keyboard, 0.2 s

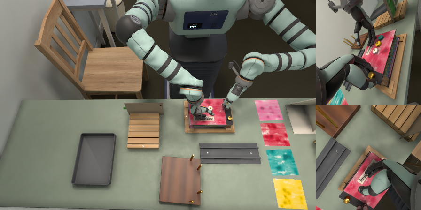R 171 791 341, 80 57 -19, -55 82 13, 35, tips 12 15 104, 20 63 105, 5 64 106. L 271 809 408, 1 100 0, 55 -1 84, 23, tips 13 -21 104, 21 -57 105, 5 -57 105. Base. Camera 883, -5 89 45, 100 5 0

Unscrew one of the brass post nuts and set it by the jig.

R> z6 L> d1 f1 e24 z3
